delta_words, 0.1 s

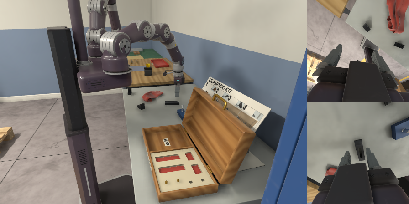R 155 491 1255, -1 100 -1, -7 -1 -100, 49. L -258 319 1469, 0 100 1, 59 0 -81, 94. Base. Camera 572, -1 40 91, 100 1 0

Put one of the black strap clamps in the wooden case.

R left 4 down 6 tipaway 0 L right 0 B500500500
